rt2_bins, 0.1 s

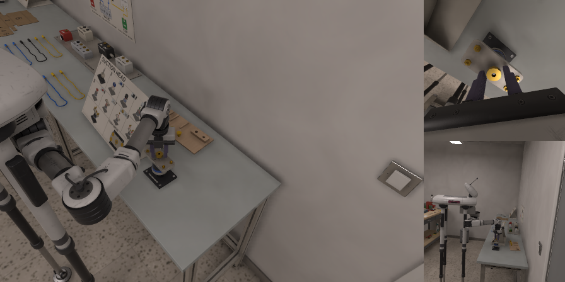R 503 -277 130, -1 1 -100, 58 -82 -1, 35. Base. Camera -53 -735 935, 64 29 -71, 50 -86 10

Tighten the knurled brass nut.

0 128 128 128 128 128 129 255 128 128 128
